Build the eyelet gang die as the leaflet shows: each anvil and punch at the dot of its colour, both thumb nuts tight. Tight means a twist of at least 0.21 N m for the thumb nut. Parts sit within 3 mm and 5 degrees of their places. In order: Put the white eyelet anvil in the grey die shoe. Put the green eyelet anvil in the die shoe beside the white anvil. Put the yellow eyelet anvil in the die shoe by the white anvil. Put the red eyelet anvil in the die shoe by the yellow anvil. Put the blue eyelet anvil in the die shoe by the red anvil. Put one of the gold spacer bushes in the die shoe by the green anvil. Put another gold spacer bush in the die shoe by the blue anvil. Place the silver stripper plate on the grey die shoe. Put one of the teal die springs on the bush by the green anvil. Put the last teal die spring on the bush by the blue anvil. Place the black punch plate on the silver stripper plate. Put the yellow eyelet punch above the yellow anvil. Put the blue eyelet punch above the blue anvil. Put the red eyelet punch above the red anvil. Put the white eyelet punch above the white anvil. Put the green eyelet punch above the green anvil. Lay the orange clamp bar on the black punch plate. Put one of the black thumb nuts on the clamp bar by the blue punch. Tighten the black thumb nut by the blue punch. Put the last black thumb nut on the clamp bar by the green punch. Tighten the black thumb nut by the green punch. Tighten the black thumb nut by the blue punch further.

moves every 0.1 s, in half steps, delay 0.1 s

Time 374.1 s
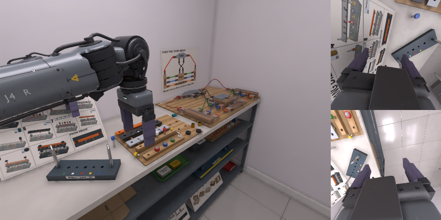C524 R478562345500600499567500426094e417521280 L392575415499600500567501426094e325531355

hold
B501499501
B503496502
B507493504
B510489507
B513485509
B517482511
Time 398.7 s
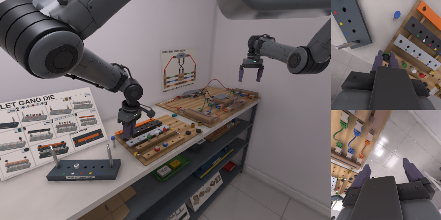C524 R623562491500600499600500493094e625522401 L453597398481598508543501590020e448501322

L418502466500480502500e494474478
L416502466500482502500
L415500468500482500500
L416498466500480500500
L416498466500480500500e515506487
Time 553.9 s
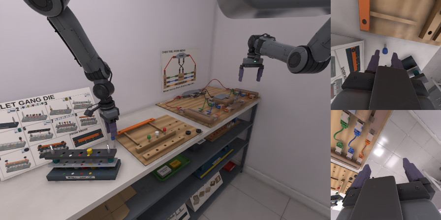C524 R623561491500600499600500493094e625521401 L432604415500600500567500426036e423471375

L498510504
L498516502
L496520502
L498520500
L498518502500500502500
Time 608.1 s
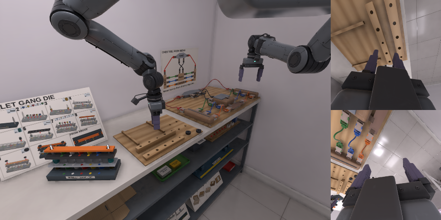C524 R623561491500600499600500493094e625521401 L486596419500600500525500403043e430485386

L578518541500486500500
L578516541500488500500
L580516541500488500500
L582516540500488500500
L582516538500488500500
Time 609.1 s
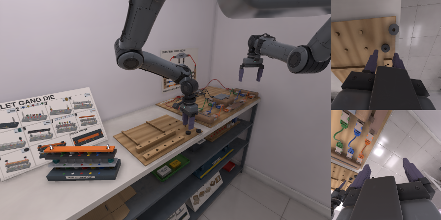C524 R623561491500600499600500493094e625521401 L527611439500600500545500411043e464512406

L498544500500500500500
L496530502
L498514502
Le499496506
hold
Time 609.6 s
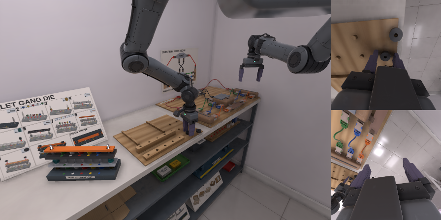C524 R623561491500600499600500493094e625521401 L526620440500600500545500411043e469515406

hold
L500504500
L498508500
L498506500
hold
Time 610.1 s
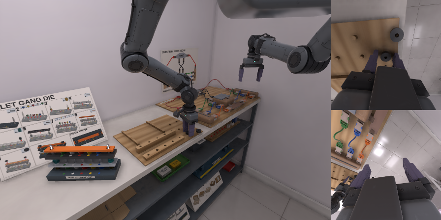C524 R623561491500600499600500493094e625521401 L526621440500600500546500411043e469515406

hold
L500500500500500500460
L500500500500500500460
L500500500500500500460
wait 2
L500500500500500500468
hold
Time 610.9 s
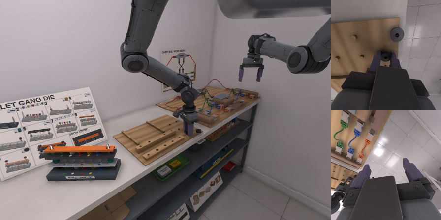C524 R623561491500600499600500493094e625521401 L526621440500600500545500411028e469515406

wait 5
L500480498500498500500
L498458496500494500500
L489436491500484500500
L482428484500474500500
L467446473500468500500
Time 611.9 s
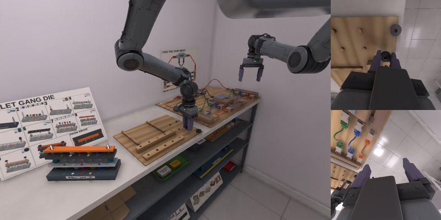C524 R623561491500600499600500493094e625521401 L525610438500600501553501415028e465513405

L455468466498464500500
L446480463498462500500
L446484463500464500500
L446484461500464500500
L446482461500464500500
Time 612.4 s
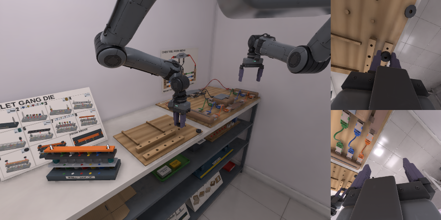C524 R623561491500600499600500493094e625521401 L512602429500600500578501438028e451509396

L446482463500464500500
L446482461498464500500
L444484461500464500500
L444486461500464500500
L446486461500464500500
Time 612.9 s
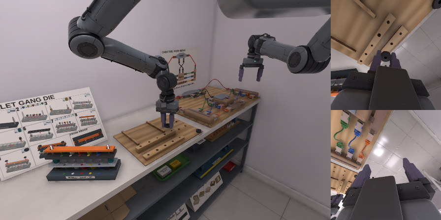C524 R623561491500600499600500493094e625521401 L497597418499600500595501468028e438499385

L448484463500464500500
L448482461500464500500
L450482461500464500500
L450484461500466500500
L448486463500466498500
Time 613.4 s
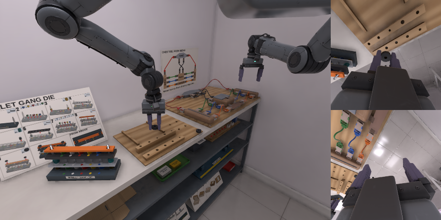C524 R623561491500600499600500493094e625521401 L483593407499600500600501503028e427485376

L446484463500464498500
L444484465500464500500
L446484463500464500500
L448484461500464500500
L450482459500464500500
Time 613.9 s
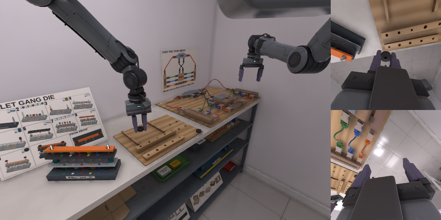C524 R623561491500600499600500493094e625521401 L468589397500600500593500536028e421466372

L450484461500464500500
L448484463500464500500
L448484461500464500500
L444488455500466500500
L439496454500468500500
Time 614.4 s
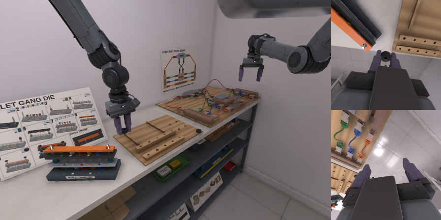C524 R623561491500600499600500493094e625521401 L454584385500600499575501566028e420448373

L444506457500474500500
L454514462500482500500
L474520476500490500500
L489522489
L498514496500498500500
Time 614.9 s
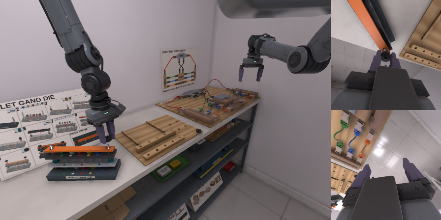C524 R623561491500600499600500493094e625521401 L442587376500600500562500578028e420444373

hold
L500500500
L502500500
hold
hold
L498502500
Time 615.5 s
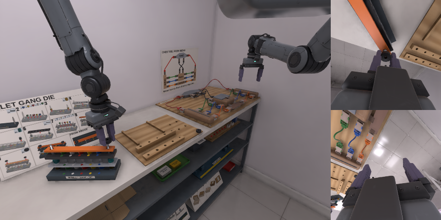C524 R623561491500600499600500493094e625521401 L442588376500600500562500579028e420445373

L496504498
hold
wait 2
L498500500
L498502498
L498502498
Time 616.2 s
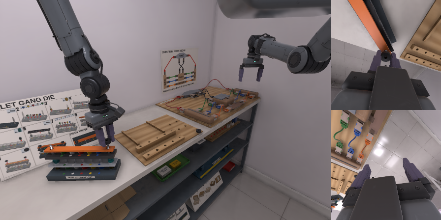C524 R623561491500600499600500493094e625521401 L441589376500600500562500579028e420446373

L498504498
L498506498
L500506498
hold
hold
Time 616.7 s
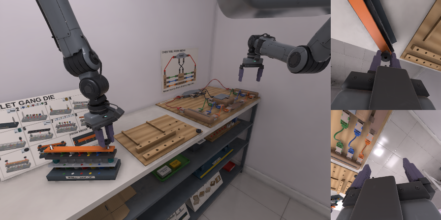C524 R623561491500600499600500493094e625521401 L441589375500600500562500579027e420446372

hold
hold
L502506500
hold
hold
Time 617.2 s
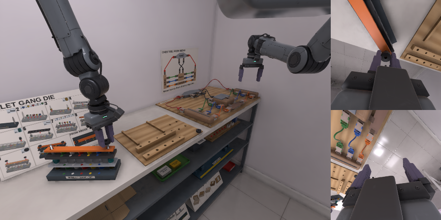C524 R623561491500600499600500493094e625521401 L441589375500600500562500579027e420446372

L502504502
hold
hold
L504504504
L506504503
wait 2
